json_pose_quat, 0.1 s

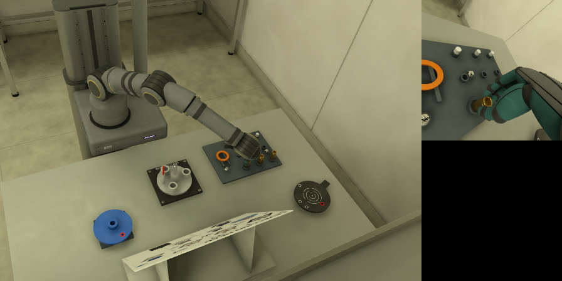R 430 397 51, 1 0 -100, -51 86 0, 14, tips 13 24 105, 20 51 106, 5 49 105. Base. Camera 1074 -185 1085, -56 36 -75, 42 90 12
{"arm": {"position": [0.430, 0.397, 0.051], "rotation": [0.003, -0.264, 0.964, -0.001], "gripper": 0.014, "thumb": [0.013, 0.024, 0.105], "index": [0.020, 0.051, 0.106], "middle": [0.005, 0.049, 0.105]}, "base": [0.000, 0.000, 0.000]}

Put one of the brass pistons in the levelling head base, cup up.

{"arm": {"gripper": 0.000, "thumb": [0.013, 0.031, 0.103], "index": [0.020, 0.048, 0.105]}}
